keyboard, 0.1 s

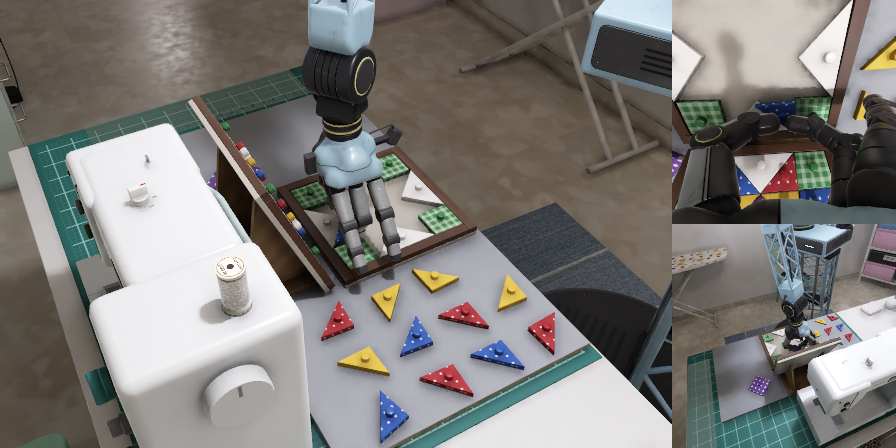R 7 799 844, 3 100 -7, 43 -8 -90, 5, tips 0 -17 158, 30 108 169, 0 12 160, -30 110 169. Camera 863, -1 69 72, 100 2 0

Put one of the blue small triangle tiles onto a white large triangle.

> f3 e1 x5
